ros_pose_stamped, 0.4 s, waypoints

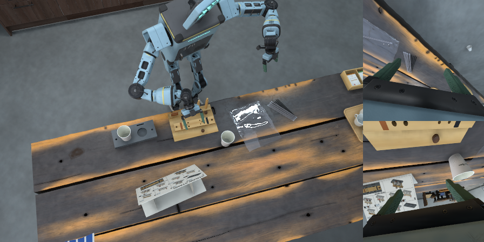R 549 -263 944, 69 -7 -72, 9 100 -1, 110. L 445 404 997, 33 9 -94, -27 96 0, 110. Base. Camera 1168 -717 2741, -35 20 -92, 50 87 0
right_pose: {position: {x: 0.5493, y: -0.2627, z: 0.9441}, orientation: {x: 0.042, y: 0.925, z: -0.022, w: 0.376}}
right_gripper: {position: 0.1100}
left_pose: {position: {x: 0.4451, y: 0.4042, z: 0.9967}, orientation: {x: -0.132, y: 0.976, z: 0.021, w: 0.172}}
left_gripper: {position: 0.1100}
base: {forward: 0.0000, left: 0.0000, turn_left: 0.000}

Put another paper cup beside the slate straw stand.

right_pose: {position: {x: 0.6374, y: -0.1283, z: 0.9316}, orientation: {x: -0.079, y: 0.923, z: 0.029, w: 0.375}}
left_pose: {position: {x: 0.4451, y: 0.4043, z: 0.9966}, orientation: {x: -0.132, y: 0.976, z: 0.020, w: 0.172}}
base: {forward: -0.0001, left: -0.0002, turn_left: 0.000}
